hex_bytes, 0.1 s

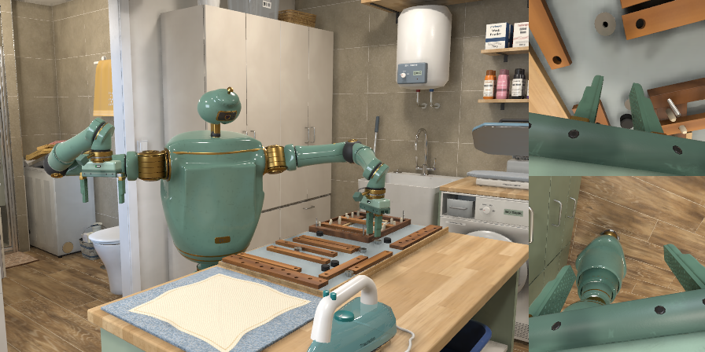R -507 285 1479, 0 100 0, -99 0 14, 110. L 373 425 1597, -1 100 1, -38 -1 92, 34. Base. Camera 497, 0 14 99, 100 0 0

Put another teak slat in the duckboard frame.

8008008008008008000008CA6F38248057FF6C9B15800800800
